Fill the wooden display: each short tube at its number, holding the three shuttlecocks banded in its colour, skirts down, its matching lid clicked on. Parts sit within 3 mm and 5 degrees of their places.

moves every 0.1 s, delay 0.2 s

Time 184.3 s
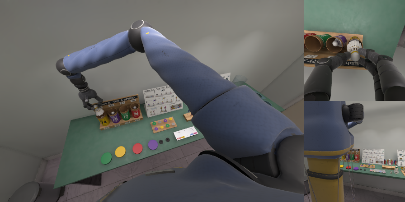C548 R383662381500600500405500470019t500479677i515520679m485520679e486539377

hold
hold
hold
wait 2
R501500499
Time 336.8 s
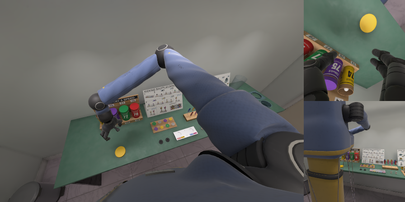C548 R423691336489599510438501421100t500438677i515561678m485561678e513568388

R511535462e490533492
R510537466499500500500e493534491
R507536474e496532492
R504532483e499528493
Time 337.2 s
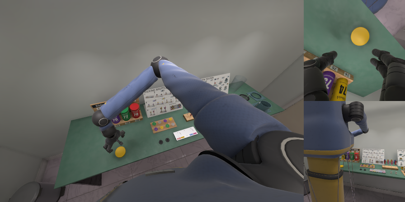C548 R427706321489599509439500421100t500438677i515561678m485561678e507582384

R502528490e501524494
R501522493e502518496
R500517494
R499513496
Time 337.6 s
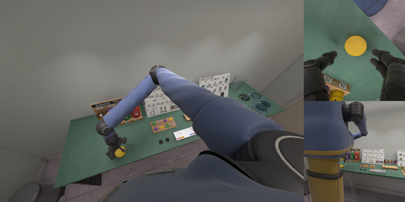C548 R429719315489599508438500421100t500438677i515561678m485561678e506591381

R499507498
hold
R500499499
hold
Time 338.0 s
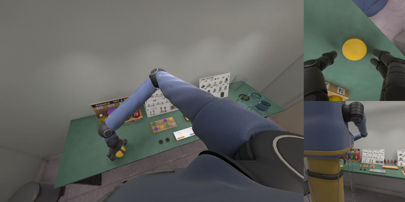C548 R428722315489599508438500421100t500438677i515561678m485561678e506594381

hold
hold
R500502499
R500505499
R501508499
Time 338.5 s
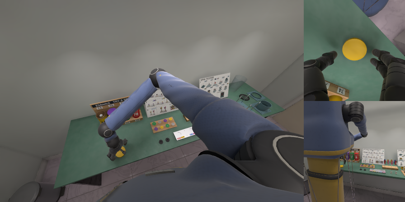C548 R429722315489599508438500421100t500438677i515561678m485561678e506594381

R500509499
R500509499
R500508499
R500506499
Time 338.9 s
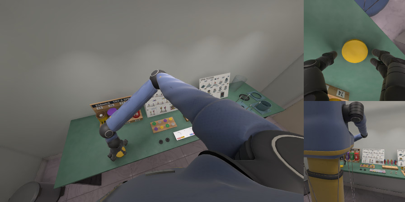C548 R429726315489599508438500421100t500438677i515561678m485561678e507597380

R500504499
R499502499
hold
hold
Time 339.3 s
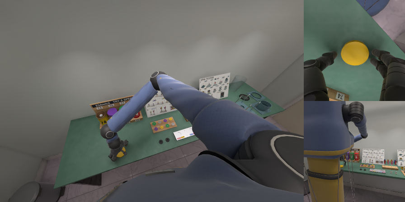C548 R429728315489599508439500421100t500438677i515561678m485561678e508599379

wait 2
R500500499
R500501499
hold
R499501498
hold
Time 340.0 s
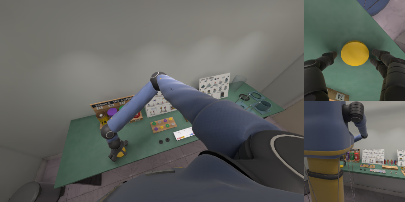C548 R429729315489599508438500421100t500438677i515561678m485561678e508599379

hold
R500500499
R500501499
hold
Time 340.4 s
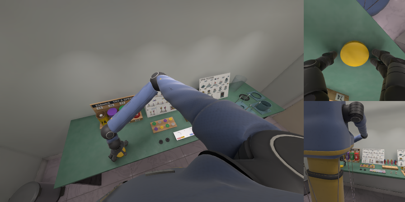C548 R429729315489599508438500421100t500438677i515561678m485561678e508600379

hold
R499499499
hold
hold
hold
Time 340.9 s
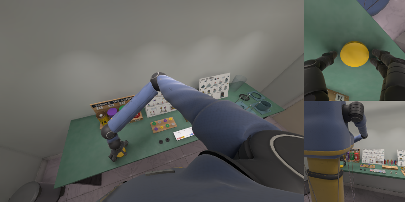C548 R429729315489599508438499421100t500438677i515561678m485561678e508600379

hold
R499499500t500504500i500498500m500498500
R498499500
Rt500509500i500494500m500495500
Rt500512499i500491500m500492500
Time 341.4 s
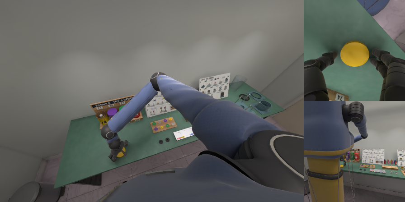C548 R429729315489599508438500421097t500440677i515560678m485560678e508600379

Rt500499500i500497500m500497500
Rt500498500i500495500m500495500
Rt500504500i500495500m500495500
Rt500504500
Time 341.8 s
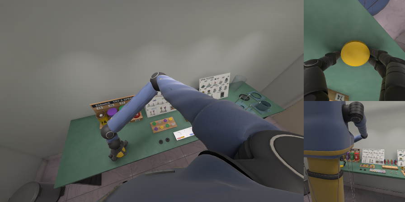C548 R429729315489599508438500421087t500445677i515554678m485554678e508600379

Rt500505500i500495500m500495500
Rt500501500i500498500m500499500
Rt500507500i500495500m500495500
Rt500513499i500491500m500491500
Rt500516498i500489499m500489499
Ri500489499
Rt500515498i500487499m500488499
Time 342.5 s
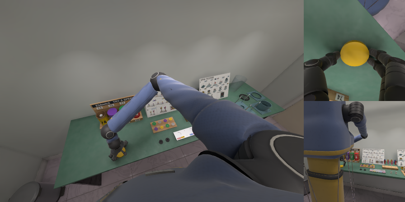C548 R429729315489599508438500421078t500450677i515550678m485550678e508600379

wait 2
R499494499
R499488499
R499483499
R500479499
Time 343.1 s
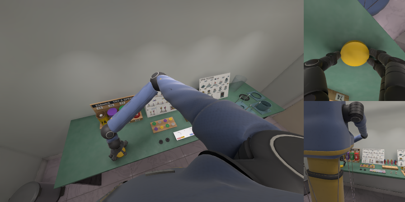C548 R428727315489599508438499421077t500450676i515550678m485550678e508598380

R499474499
R498468500
R495460505e496469508
R492455510e497463509
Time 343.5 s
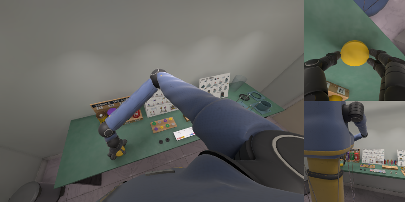C548 R428719315488599508439499421077t500450676i515550678m485550678e507592381

R487454516
R483457521
R479461527
R477464529
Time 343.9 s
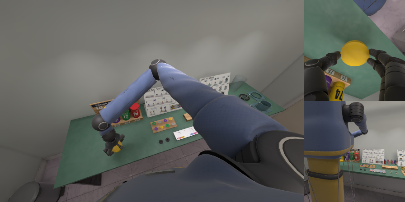C548 R424698322488599509439500421077t500450676i515550678m485550678e506577385

R477466531e502470504
R477466532
R475467532e498462502
R474471533e493457500
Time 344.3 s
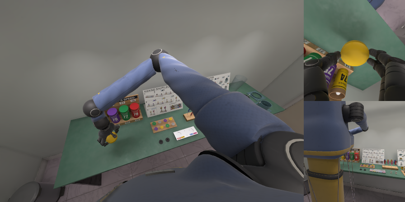C548 R415684335489599508438500421077t500450676i515550678m485550678e507564386

R471475536e492465498
R470482538e494482498
R469486541
R470491542
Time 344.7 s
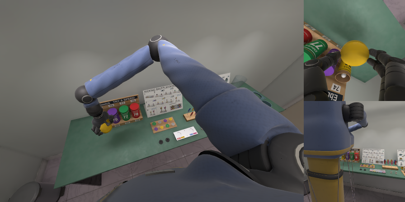C548 R405675349489599508439500421077t500450676i515550678m485550678e504550386

R470496542
R469498541
R472500536e485501494
R477502529
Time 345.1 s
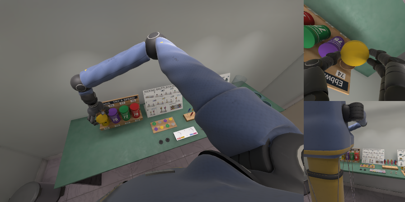C548 R393672366489599508439499421077t500450676i515550678m485549678e499550384

R483504522
R487505515e492514497
R492510507
R496511503
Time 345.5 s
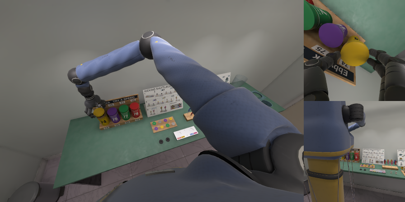C548 R384672379489599508439499421077t500450676i515550678m485549678e494550382

R499511500
R500507500
R500506499
R500504499
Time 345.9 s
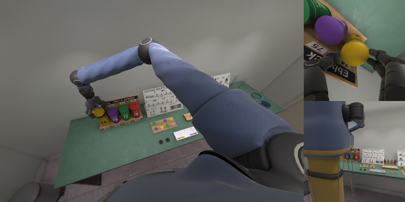C548 R383678380489599508439500421077t500450676i515550678m485549678e493556382

R500502499
hold
hold
R499499498
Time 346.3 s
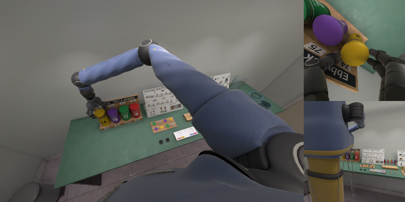C548 R383680381489599508438500421077t500450676i515550678m485549678e493557382

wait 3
R500500499
R499501499
R499503499
R498504499
R499504499501500500500
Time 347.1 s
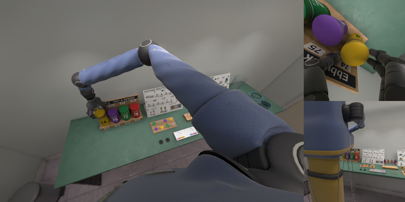C548 R382681381489599508438500421077t500450676i515550678m485549678e493557381

R499503499
R500503499
R500502499
hold
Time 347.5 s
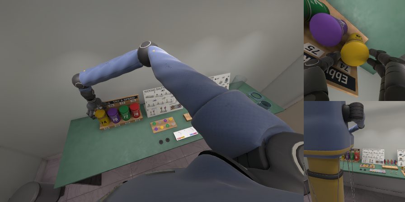C548 R382683381489599509438500421077t500450676i515550678m485549678e493559381

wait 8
R499500499
R499501499
hold
R500500498
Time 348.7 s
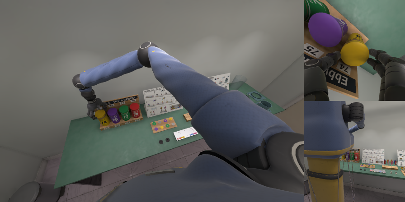C548 R382684381489599509438500421077t500450676i515550678m485549678e492559381

R500501498
hold
R499501499
hold
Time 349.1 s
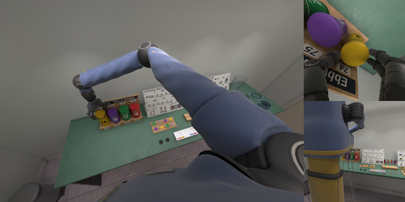C548 R382684381489599509438500421077t500450676i515550678m485549678e492560381

R500501499
R500501498
R500501498
R499501498
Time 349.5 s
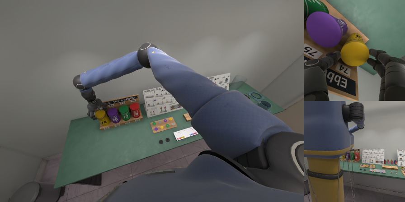C548 R382685381489599509438500421077t500450676i515550678m485549678e492560381

R499501499
R499501499
R500501499
R500501498
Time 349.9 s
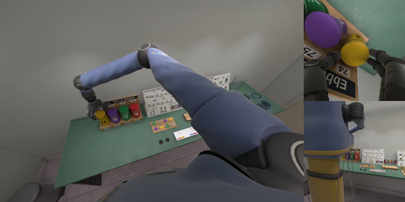C548 R382686381489599509438500421077t500450676i515550678m485549678e492561381

R500501498
hold
R500500499
hold
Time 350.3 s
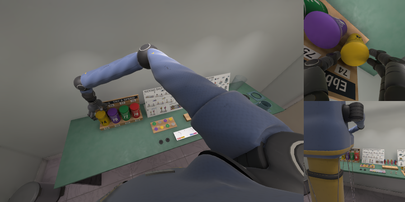C548 R382687381489599509439500421077t500450676i515550678m485549678e492561381

R500501499
R500501499
R500502499
R500502499
R500502499
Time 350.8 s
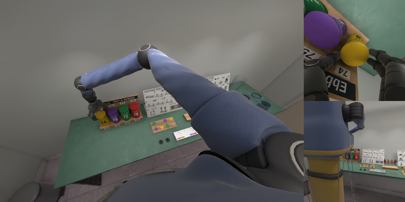C548 R382687381489599509439500421077t500450676i515550678m485549678e492562381

hold
R499499499500500500500
hold
hold
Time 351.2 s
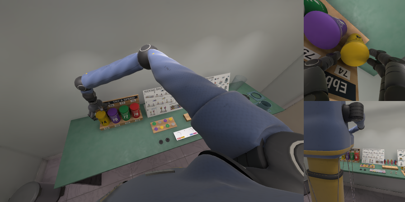C548 R382687381488599509438500421077t500450676i515550678m485549678e493562381

hold
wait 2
R500499499501500499500
R500498499
R500497498
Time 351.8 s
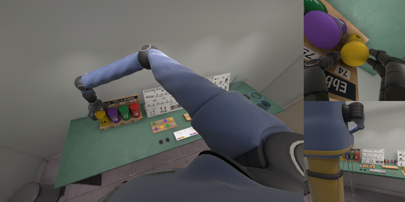C548 R382687381488599509439500421077t500450676i515550678m485549678e492562381

R500496498
hold
hold
hold
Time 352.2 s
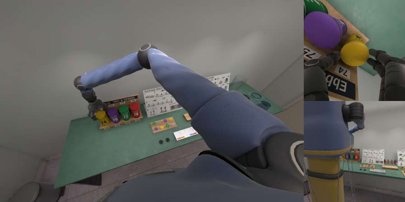C548 R382686381489599509439500421077t500450676i515550678m485549678e493561381

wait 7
R499499499
hold
hold
R500500498
hold
R500500499
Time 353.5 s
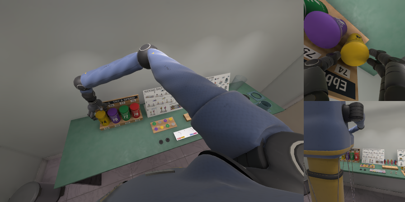C548 R382686381489599509439500421077t500450676i515550678m485549678e492561381

R499500500
hold
R500500499
R500500498
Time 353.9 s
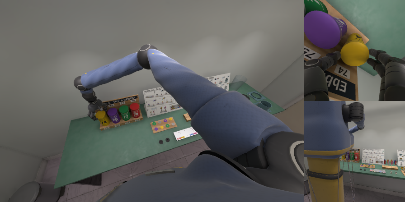C548 R382687381489599509439500421077t500450676i515550678m485549678e492562381

R500501498
R500499499
hold
R499499499
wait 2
